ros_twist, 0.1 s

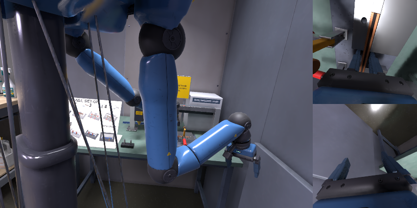R 442 -413 134, 31 -17 -94, 12 98 -14, 94. L 650 56 45, 3 -4 -100, 80 60 0, 28. Base. Camera -254 -469 528, 77 59 -25, 62 -78 8

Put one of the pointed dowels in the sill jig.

right_twist: {linear: {x: 0.000, y: 0.000, z: 0.000}, angular: {x: 0.00, y: 0.00, z: 0.00}}
right_gripper: {position: 0.094}
left_twist: {linear: {x: 0.001, y: 0.005, z: 0.087}, angular: {x: 0.00, y: 0.00, z: 0.00}}
left_gripper: {position: 0.028}
cmd_vel: {linear: {x: 0.000, y: 0.000}, angular: {z: 0.00}}
